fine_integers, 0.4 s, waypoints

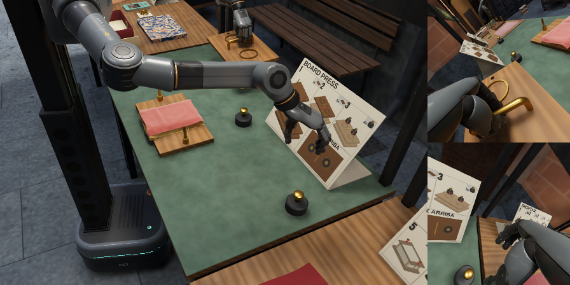R 683 -505 272, 0 0 -100, 95 -33 0, 64, tips 16 7 124, 27 87 125, 6 87 125, -16 87 121. L 645 339 185, 0 -1 -100, -32 95 0, 0, tips 16 -39 122, 24 -53 125, 6 -49 123, -13 -53 120. Base. Camera 367 -1217 899, 7 76 -65, 99 -10 -1
68301,-50511,27174,25577,18234,20,6373,1640,678,12351,2723,8695,12452,560,8707,12459,-1618,8700,12105,64510,33916,18496,5025,-30956,75,0,1629,-3931,12218,2397,-5279,12531,560,-4936,12319,-1315,-5337,12019,0,0,0

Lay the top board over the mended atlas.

68192,-50578,27245,25575,18232,39,6353,1658,753,12350,2722,8634,12452,560,8643,12464,-1622,8637,12107,54235,22850,20396,5271,-30556,183,0,2428,-6931,10718,2197,-2877,11330,560,-4437,12119,-1326,-4962,11853,-1,0,6
